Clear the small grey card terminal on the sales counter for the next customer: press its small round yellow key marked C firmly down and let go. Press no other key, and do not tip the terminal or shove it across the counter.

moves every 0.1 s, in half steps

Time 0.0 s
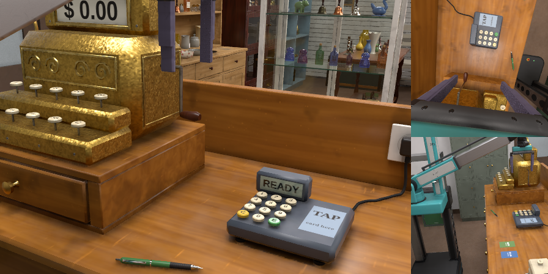C518 R492535459500600500454500411128e481474439

R500500500500500500460
R507502490500500500460
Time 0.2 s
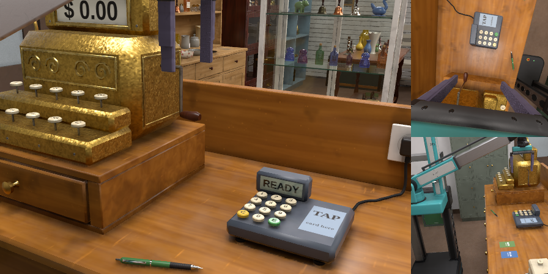C518 R492535459500600500454500411128e481474439

R521504473500500500460
R537512454
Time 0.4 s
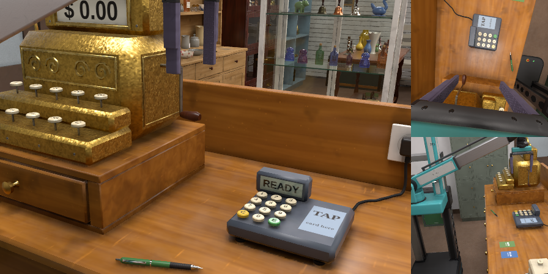C518 R495536455500600500454500411111e483474436

R547524439500500500460
R552542433500500500460
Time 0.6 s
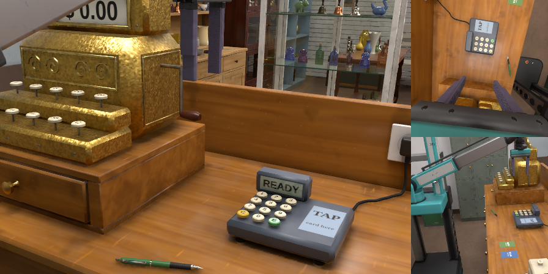C518 R501539448500600500454500411071e487477430

R554556433500500500460
R550570436500500500460
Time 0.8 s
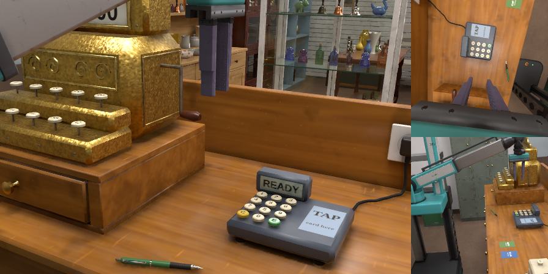C518 R505544443500600500454500411042e492482423

R546582441500500500460
R540590451
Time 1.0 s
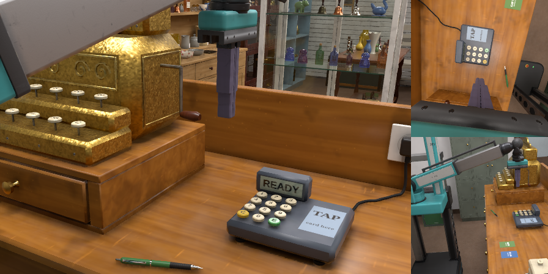C518 R511555435500600501454500411000e496490417

R536596459
R530596467
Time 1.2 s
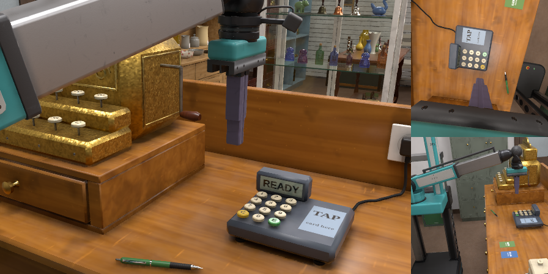C518 R515566431500600501454500411000e499499412

R521590473
R513578480
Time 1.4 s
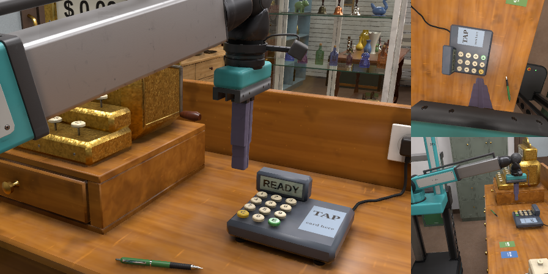C518 R517576428500600500454500411000e501508410

R509568487
R504554493
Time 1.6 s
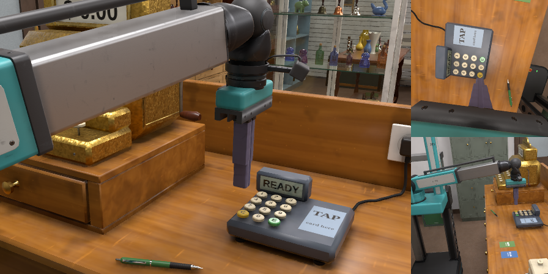C518 R518583427500600500454500411000e502515408

R503538495
R501520498
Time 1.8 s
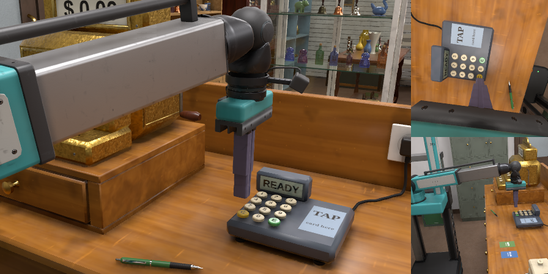C518 R518586427500600500454500411000e502519408

R500506500
R500500500
R500500500
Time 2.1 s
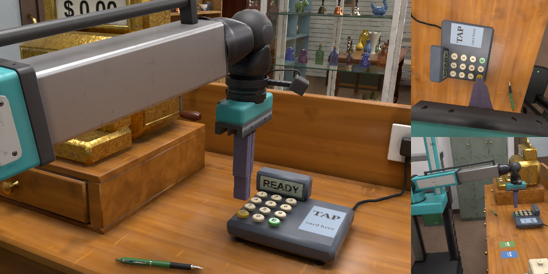C518 R518587427500600500454500411000e502520408

hold
R500502500
R500506500
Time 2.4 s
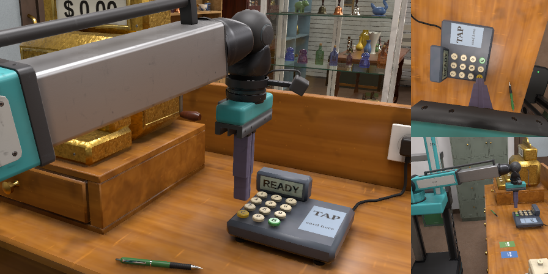C518 R518587427500600500454500411000e502520408

R502508499
R501510498
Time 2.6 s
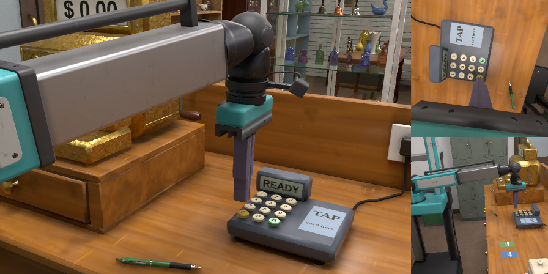C518 R518587427500600500454500411000e502521408

R501510498
R500510500
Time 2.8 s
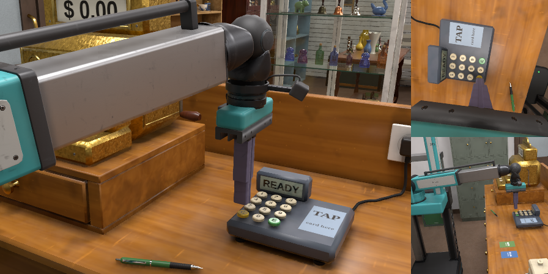C518 R518589426500600500454500411000e502522407

R500510500
R500510500
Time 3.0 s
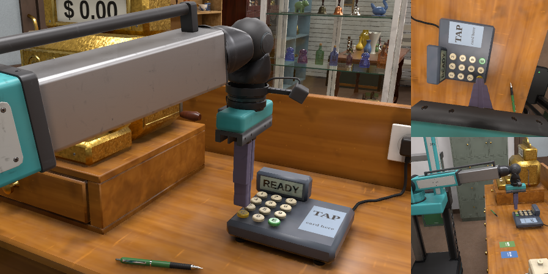C518 R518590427500600500454500411000e502523407

R502510499
R501510498
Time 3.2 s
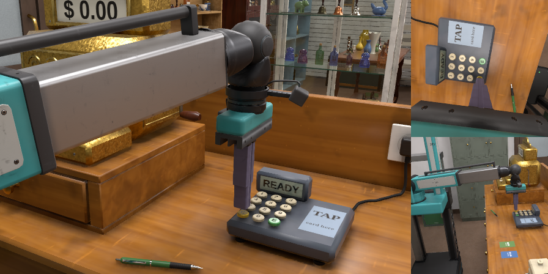C518 R518591427500600500454500411000e502524407

R499510498
R500510500
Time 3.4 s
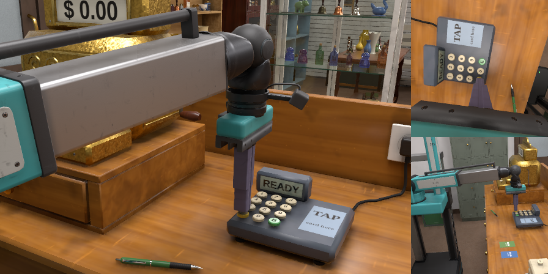C518 R518592426500600500454500411000e502525407

R500508500
R500508500
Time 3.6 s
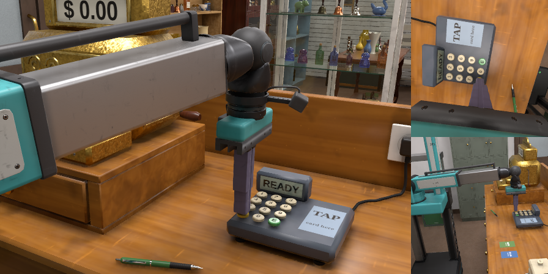C518 R518593426500600500454500411000e502526407

R500510500
R500510500
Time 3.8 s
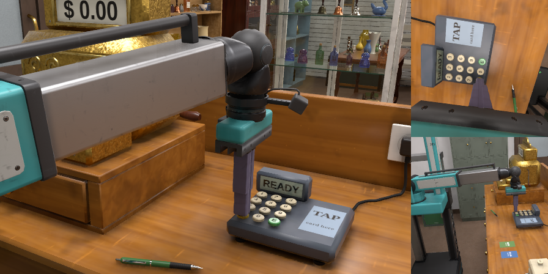C518 R518594426500600500454500411000e502527407

R500510500
R500500500
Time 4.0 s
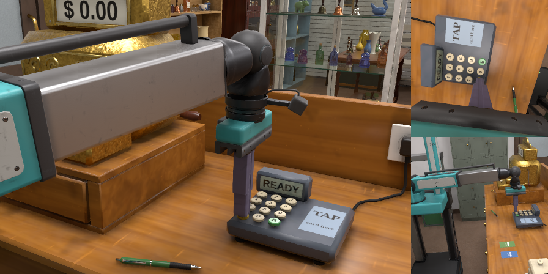C518 R518594426500600501454501411000e502527407

hold
hold
hold
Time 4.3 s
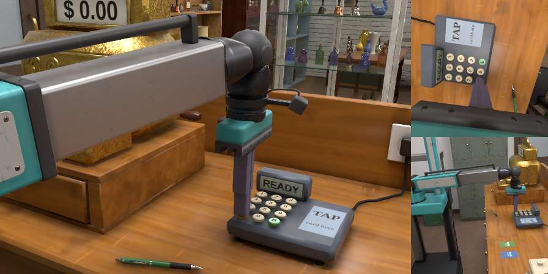C518 R518594426500600500454500411000e502527407

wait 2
R500498500
R500486500
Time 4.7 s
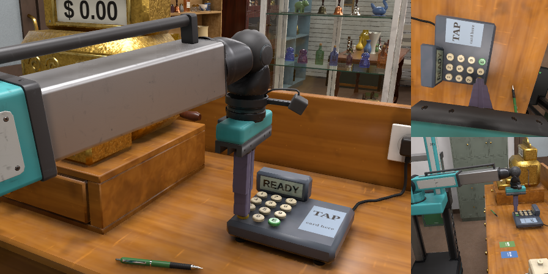C518 R518594426500600500454500411000e502526407

R500470500500500500540
R499450496500500500540
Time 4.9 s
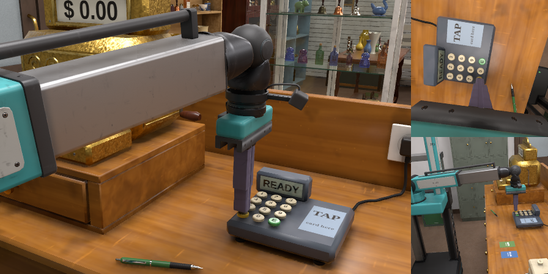C518 R518591426500600500454500411000e502524407

R496432493500500500540
R490420488500500500540
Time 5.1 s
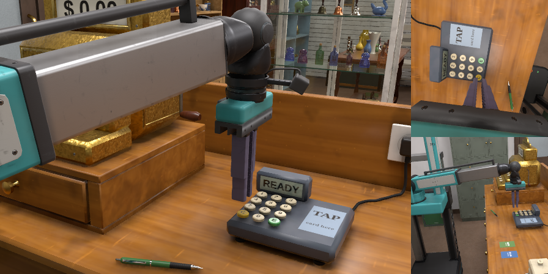C518 R518584426500600500454501411023e501518407

R484416482498500501540
R474422468498500501540
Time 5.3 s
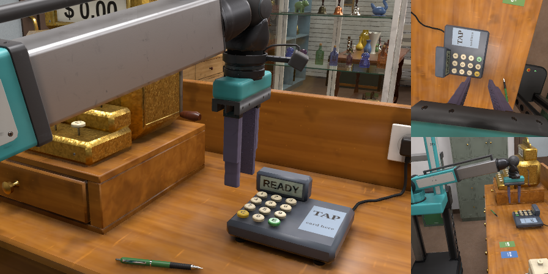C518 R516577425500600500454500411052e500510405

R465432458500500500540
R462448455500500500540
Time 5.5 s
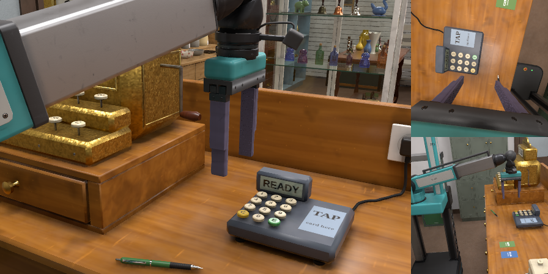C518 R512567419500600500454500411103e496503401

R463466457500500500525
R471482465
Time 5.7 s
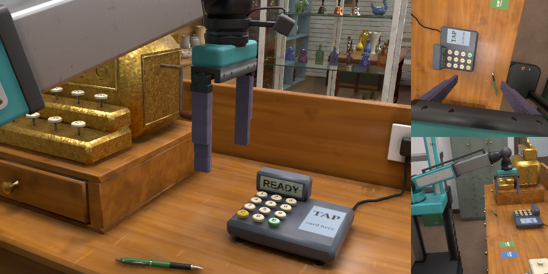C518 R508563415501600500454501411128e492500396

R478490473
R487496485
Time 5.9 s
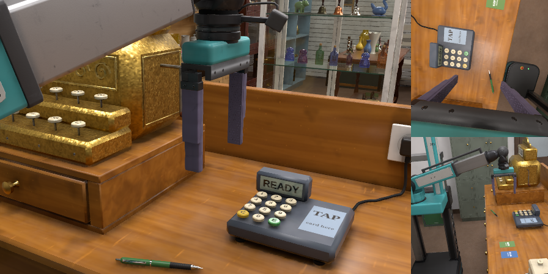C518 R505562412501600500454501411128e490499393

hold
hold
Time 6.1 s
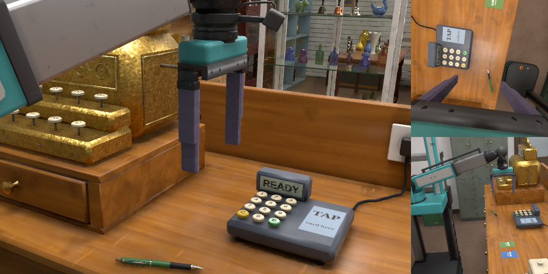C518 R505562411501600500454501411128e489499392

hold
hold
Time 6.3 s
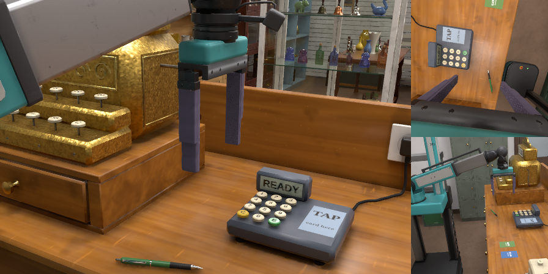C518 R505562411500600500454500411128e489499393

hold
hold
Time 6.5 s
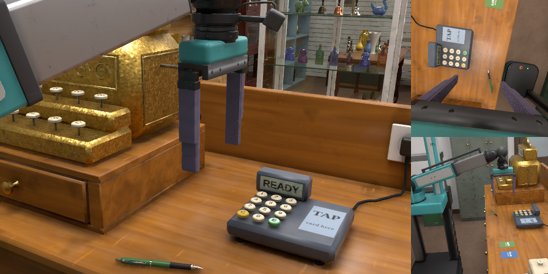C518 R505562411500600500454500411128e489499393

hold
hold
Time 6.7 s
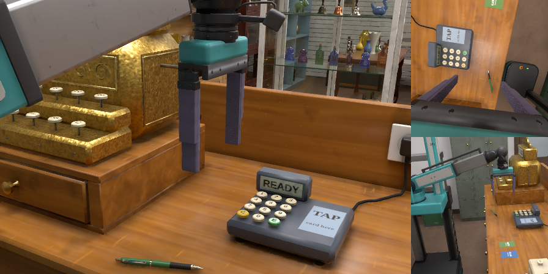C518 R505562411500600500454500411128e489499393

hold
hold
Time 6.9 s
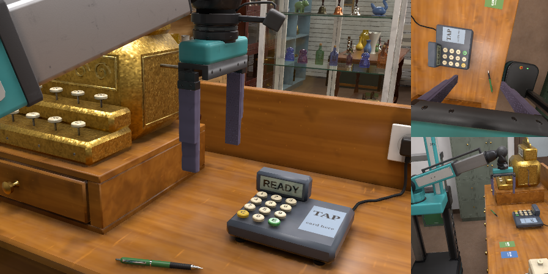C518 R505562411500600500454500411128e489499393

done
